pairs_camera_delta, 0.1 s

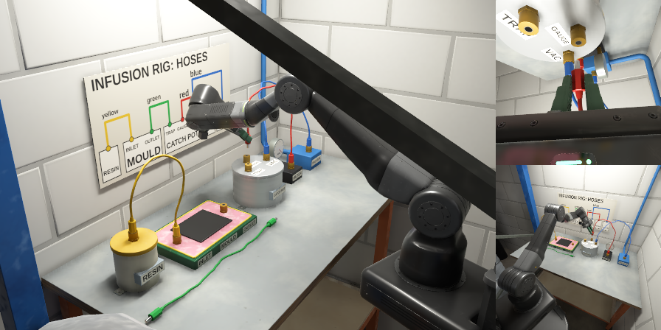R -6 -92 1615, 57 48 67, -59 -33 74, 17. Base. Camera 782, -1 -91 -40

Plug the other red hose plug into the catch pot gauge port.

position x=-4 y=+13 z=+8 rotation rx=+0.0 ry=-0.3 rz=+0.1 grip=-17 | base forward=+0 left=+0 turn_left=+0.0
